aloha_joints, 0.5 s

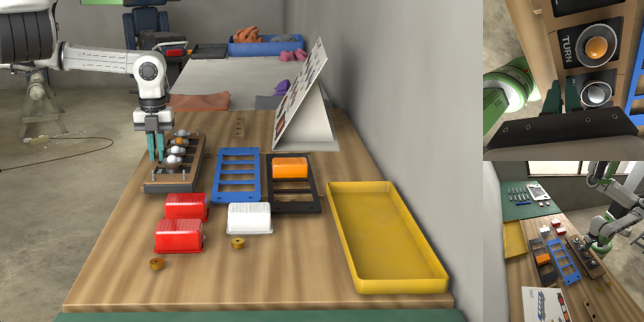R joints -132 78 104 115 -73 -83 93, 441 345 54, 0 0 -100, 98 19 0, 12. Torso joints 474. Base. Camera 937 -939 533, -20 92 -35, 98 20 -3
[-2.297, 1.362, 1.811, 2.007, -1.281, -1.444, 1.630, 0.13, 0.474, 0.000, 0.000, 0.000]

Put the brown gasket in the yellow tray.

[-2.297, 1.392, 1.769, 2.030, -1.325, -1.472, 1.622, 0.00, 0.474, 0.000, 0.000, 0.000]
